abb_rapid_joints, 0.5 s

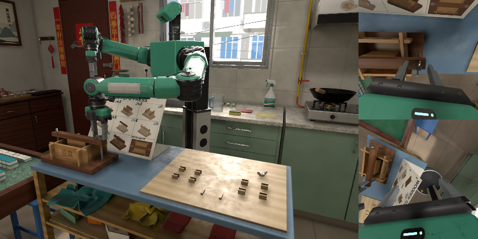R joints 105 27 -88 102 -76 95 -84, 536 -59 371, 0 -1 -100, -34 -94 1, 110. L joints 69 51 -75 95 -103 90 -113, 614 315 144, 0 0 -100, -42 91 0, 52. Torso joints 751. Base. Camera 825 1280 476, -51 -82 -27, -85 53 0
T_ROB_R: MoveAbsJ [104.6,26.7,-88.3,102.2,-75.9,95.4,-83.5], vmax, fine, tool0;
T_ROB_R: g_MoveTo 110.0;
T_ROB_L: MoveAbsJ [69.2,50.9,-74.8,94.9,-103.3,89.5,-113.0], vmax, fine, tool0;
T_ROB_L: g_MoveTo 51.9;
Set_torso [750.6];
Set_base [0.0,0.0,0.0];

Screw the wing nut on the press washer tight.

T_ROB_R: MoveAbsJ [104.5,26.7,-88.3,102.1,-75.9,95.4,-83.6], vmax, fine, tool0;
T_ROB_L: MoveAbsJ [70.9,47.0,-74.0,88.6,-102.8,91.3,-108.0], vmax, fine, tool0;
